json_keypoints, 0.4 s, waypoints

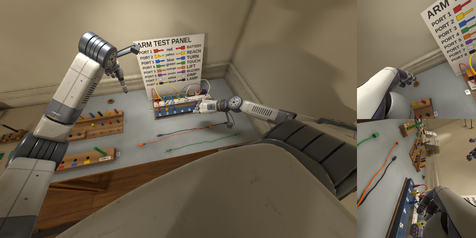R 453 -358 122, 56 -2 -83, 31 93 19, 11, tips 18 28 107, 17 65 108, 7 43 74, -10 41 65, -22 40 58. L 625 -13 355, 0 0 -100, -100 0 0, 96, tips 15 12 123, 21 -106 124, 4 -106 125, -13 -107 122, -28 -104 102. Base. Camera 112 -33 741, 48 -25 -84, -46 -89 0
{"right": {"points": [386.6, -355.5, 221.3, 448.6, -372.4, 118.8, 458.4, -343.3, 124.6], "thumb": [17.9, 28.0, 106.6], "index": [17.4, 65.3, 108.1], "middle": [6.7, 43.2, 73.6], "ring": [-9.8, 40.6, 65.4], "little": [-21.8, 39.9, 58.1]}, "left": {"points": [625.0, -13.4, 475.5, 566.9, -13.3, 355.5, 682.9, -13.3, 355.5], "thumb": [15.1, 12.0, 123.1], "index": [21.1, -105.6, 124.2], "middle": [4.0, -106.2, 125.3], "ring": [-12.5, -106.9, 121.5], "little": [-28.1, -104.4, 102.2]}, "base": [0.0, 0.0, 0.000]}

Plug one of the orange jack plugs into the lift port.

{"right": {"points": [423.4, -293.7, 237.6, 439.2, -292.0, 117.6, 454.1, -264.7, 124.1], "index": [17.3, 65.1, 108.1], "middle": [6.7, 43.2, 74.3], "ring": [-9.9, 40.4, 65.0], "little": [-20.9, 38.9, 59.8]}, "left": {"points": [624.9, -13.1, 475.6, 566.9, -13.1, 355.6, 682.9, -13.1, 355.6]}, "base": [0.1, 0.5, 0.000]}
